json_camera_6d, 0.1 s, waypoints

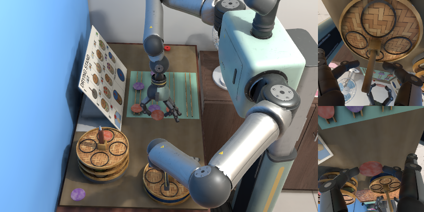R -5 37 1669, -3 85 53, 99 8 -7, 50, tips 0 -35 132, 23 89 140, 0 33 134, -23 83 143. L 43 224 1503, 18 26 95, -98 2 18, 50, tips 0 35 130, 23 -102 129, 0 -33 132, -23 -101 130. Camera 1332, 2 -71 -71
{"right": {"position": [-0.005, 0.037, 1.669], "rotation": [0.105, -0.529, 0.842, 0.994, 0.080, -0.074], "gripper": 0.050, "thumb": [0.000, -0.035, 0.132], "index": [0.023, 0.089, 0.140], "middle": [0.000, 0.033, 0.134], "ring": [-0.023, 0.083, 0.143]}, "left": {"position": [0.043, 0.224, 1.503], "rotation": [-0.026, 0.964, -0.264, -0.984, 0.021, 0.176], "gripper": 0.050, "thumb": [0.000, 0.035, 0.130], "index": [0.023, -0.102, 0.129], "middle": [0.000, -0.033, 0.132], "ring": [-0.023, -0.101, 0.130]}}

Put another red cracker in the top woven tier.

{"right": {"position": [-0.059, 0.065, 1.610], "rotation": [0.477, -0.488, 0.731, 0.874, 0.354, -0.334], "gripper": 0.036, "thumb": [0.000, -0.032, 0.132], "index": [0.023, 0.091, 0.139], "middle": [0.000, 0.028, 0.133], "ring": [-0.023, 0.083, 0.143]}, "left": {"position": [0.043, 0.224, 1.503], "rotation": [-0.026, 0.964, -0.263, -0.984, 0.021, 0.176], "gripper": 0.050, "thumb": [0.000, 0.035, 0.130], "index": [0.023, -0.102, 0.129], "middle": [0.000, -0.033, 0.132], "ring": [-0.023, -0.103, 0.130]}}
